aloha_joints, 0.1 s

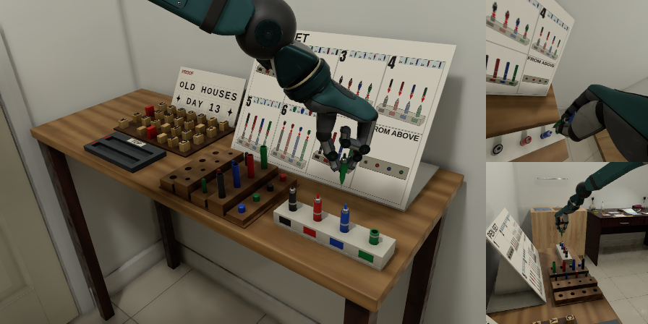R joints 25 43 78 22 0, 695 -281 948, -1 0 -100, 91 -42 -1, 1, tips 15 36 124, 16 58 125, 7 45 63. Torso joints 605. Camera 322 -692 1257, 39 78 -48, 88 -48 -7
[0.438, 0.756, 1.364, 0.383, 0.001, 0.01, 0.015, 0.036, 0.124, 0.016, 0.058, 0.125, 0.007, 0.045, 0.063, 0.605]

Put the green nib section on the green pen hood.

[0.485, 0.836, 1.233, 0.426, -0.004, 0.00, 0.017, 0.051, 0.119, 0.018, 0.045, 0.120, 0.007, 0.045, 0.063, 0.605]
